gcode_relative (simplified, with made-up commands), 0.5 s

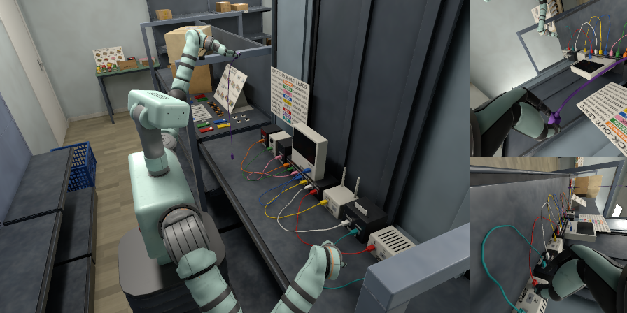R 456 -330 120, 68 -14 -72, 21 98 0, 14, tips 12 20 105, 13 58 105, 5 36 62. L 462 497 574, 93 1 -38, -1 100 0, 5, tips 12 -27 105, 13 -51 105, 6 -38 54. Base. Camera -13 -774 882, 27 80 -53, 93 -36 -7

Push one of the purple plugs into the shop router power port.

T1 G91 G1 X0.0 Y0.0 Z0.0 A0.0 B0.0 C0.0 S14.7
T2 G91 G1 X0.0 Y0.0 Z0.0 A0.0 B0.0 C0.0 S0.0
